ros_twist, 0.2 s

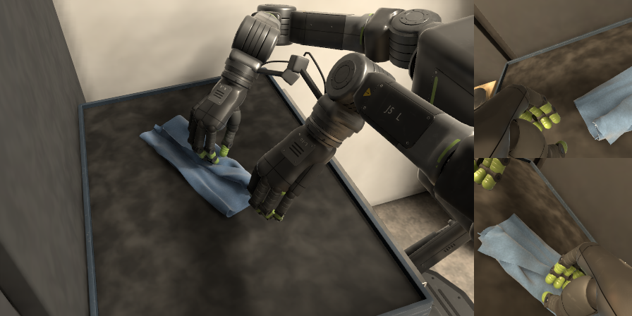R 487 -154 17, 9 5 -99, 88 47 10, 11, tips 15 37 124, 20 63 125, 4 63 124, -11 66 122, -27 59 109. L 443 17 58, 7 -20 -98, -95 -32 0, 26, tips 15 -26 124, 21 -67 125, 4 -68 125, -13 -68 121, -28 -70 109. Camera 618 463 567, -19 -72 -67, -95 30 -4

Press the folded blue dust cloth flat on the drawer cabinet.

right_twist: {linear: {x: 0.000, y: 0.000, z: 0.000}, angular: {x: 0.00, y: 0.00, z: 0.00}}
right_gripper: {position: 0.022}
right_thumb: {thumb_x: 0.000, thumb_y: 0.000, thumb_z: 0.000}
right_index: {index_x: 0.002, index_y: 0.030, index_z: 0.004}
right_middle: {middle_x: 0.001, middle_y: 0.030, middle_z: 0.003}
right_ring: {ring_x: -0.001, ring_y: 0.032, ring_z: -0.001}
right_little: {little_x: 0.000, little_y: 0.000, little_z: 0.000}
left_twist: {linear: {x: 0.000, y: 0.000, z: 0.000}, angular: {x: 0.00, y: 0.00, z: 0.00}}
left_gripper: {position: 0.026}
left_thumb: {thumb_x: 0.000, thumb_y: 0.000, thumb_z: 0.000}
left_index: {index_x: 0.000, index_y: 0.000, index_z: 0.000}
left_middle: {middle_x: 0.000, middle_y: 0.000, middle_z: 0.000}
left_ring: {ring_x: 0.000, ring_y: 0.000, ring_z: 0.000}
left_little: {little_x: 0.000, little_y: 0.000, little_z: 0.000}
